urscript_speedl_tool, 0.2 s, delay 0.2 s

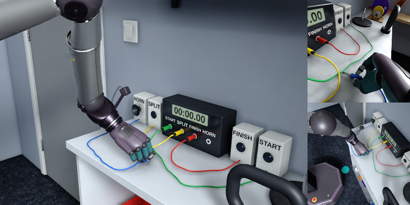R -24 451 828, 28 91 32, 76 0 -65, 2, tips 16 34 124, 16 59 125, 6 45 63, -10 43 56, -22 42 51. Camera 469, 0 32 95, 100 0 0

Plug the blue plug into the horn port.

speedl(in_tool([-0.012, 0.000, -0.013, 0.00, 0.00, 0.00]), a=5)
rq_move(255)
set_thumb([0.000, 0.000, 0.000])
set_index([0.000, 0.000, 0.000])
set_middle([0.000, 0.000, 0.005])
set_ring([0.000, 0.000, 0.000])
set_little([0.000, 0.000, 0.000])
